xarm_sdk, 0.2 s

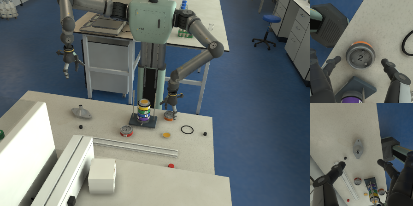R 481 -426 308, -2 0 -100, -98 18 2, 80, tips 0 -50 145, 23 103 129, 0 48 147, -23 103 129. L 393 219 46, 0 1 -100, 82 57 0, 102, tips 0 60 145, 23 -102 129, 0 -59 146, -23 -102 129. Base. Camera 1869 276 1162, -81 -9 -58, -16 98 7
right.set_servo_cartesian([481.4, -426.4, 308.2, 178.6, -0.3, -100.3])
right.set_gripper_position(541)
right.move_thumb(0.0, -49.9, 145.0)
right.move_index(23.0, 102.7, 128.9)
right.move_middle(0.0, 48.0, 146.8)
right.move_ring(-23.0, 102.6, 129.2)
left.set_servo_cartesian([392.7, 219.1, 46.4, 179.9, -0.6, 125.1])
left.set_gripper_position(685)
left.move_thumb(0.0, 60.5, 145.4)
left.move_index(23.0, -102.4, 129.1)
left.move_middle(0.0, -58.9, 146.3)
left.move_ring(-23.0, -102.2, 129.1)
base.move(0.0, 0.0, 0.0)

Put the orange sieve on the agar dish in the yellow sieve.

right.set_servo_cartesian([481.5, -426.2, 308.2, 178.6, -0.3, -100.3])
right.set_gripper_position(542)
right.move_thumb(0.0, -49.6, 144.9)
right.move_index(23.0, 102.6, 129.3)
right.move_middle(0.0, 47.9, 146.7)
right.move_ring(-23.0, 102.2, 129.1)
left.set_servo_cartesian([392.3, 218.5, 28.8, 180.0, -0.5, 125.0])
left.set_gripper_position(622)
left.move_thumb(0.0, 54.5, 144.4)
left.move_index(23.0, -102.3, 129.1)
left.move_middle(0.0, -52.9, 146.3)
left.move_ring(-23.0, -101.4, 129.8)
base.move(0.1, 0.0, 0.0)
